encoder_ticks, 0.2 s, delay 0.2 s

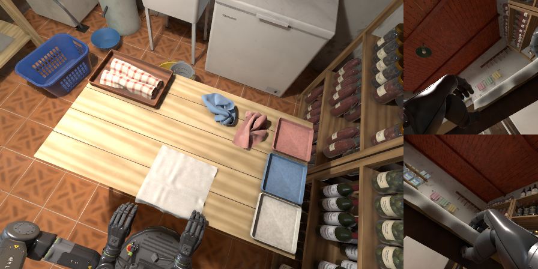R joints 36 33 -105 105 -75 -98 112, 392 -99 -15, 93 0 -37, 37 -1 93, 45, tips 15 17 124, 21 77 125, 4 77 125, -12 78 122, -28 80 110. L joints 27 41 -104 111 -88 -100 110, 332 137 -2, 95 0 -31, -31 0 -95, 41, tips 15 -19 124, 21 -74 125, 4 -74 125, -12 -75 122, -27 -77 110. Torso joints 330. Base. Camera 385 -48 858, 39 5 -92, 34 -93 9
2457,2424,854,3240,1197,932,3318,45,15,17,124,21,77,125,4,77,125,-12,78,122,-28,80,110,2357,2512,867,3309,1046,905,3304,41,15,-19,124,21,-74,125,4,-74,125,-12,-75,122,-27,-77,110,330,0,0,2048

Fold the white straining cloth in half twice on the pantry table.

2452,2432,852,3249,1172,923,3313,46,15,17,124,21,77,125,4,77,125,-12,78,122,-28,80,110,2346,2514,928,3284,1060,959,3327,41,15,-18,124,21,-74,125,4,-74,125,-12,-75,122,-27,-77,109,330,0,0,2048
